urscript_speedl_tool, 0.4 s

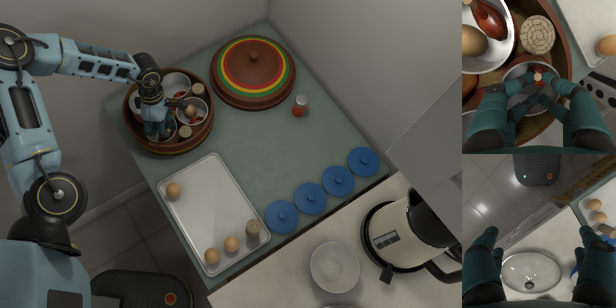R -40 799 -72, 0 100 0, 8 0 100, 112, tips 19 -66 131, 19 66 131, -19 66 131, -19 -66 131. L -197 978 474, 2 98 -22, -13 -21 -97, 7, tips 19 10 131, 19 -12 131, -19 -6 129, -19 7 129. Base. Camera 1898, 0 93 38, 100 0 0

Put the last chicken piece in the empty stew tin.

speedl(in_tool([0.001, -0.001, 0.000, 0.00, 0.00, 0.00]), a=5) # right
rq_move(0) # right
set_thumb([0.000, 0.000, 0.000]) # right
set_index([0.000, 0.000, 0.000]) # right
set_middle([0.000, 0.000, 0.000]) # right
set_ring([0.000, 0.000, 0.000]) # right
speedl(in_tool([0.000, -0.003, 0.013, 0.00, 0.00, 0.00]), a=5) # left
rq_move(255) # left
set_thumb([0.000, 0.000, 0.000]) # left
set_index([0.000, 0.000, 0.000]) # left
set_middle([0.000, 0.000, 0.000]) # left
set_ring([0.000, 0.000, 0.000]) # left
set_base([0.000, 0.000, 0.000])
